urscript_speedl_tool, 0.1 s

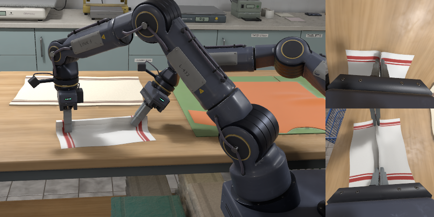R -63 519 1229, -58 80 -17, -27 0 96, 2. L -252 522 1176, 0 100 -1, -28 1 96, 2. Camera 1420, 1 36 93, 100 -4 0

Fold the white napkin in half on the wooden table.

speedl(in_tool([0.064, 0.035, -0.086, 0.00, 0.00, 0.00]), a=5) # right
rq_move(255) # right
speedl(in_tool([0.004, 0.035, -0.113, -0.03, 0.02, 0.00]), a=5) # left
rq_move(255) # left
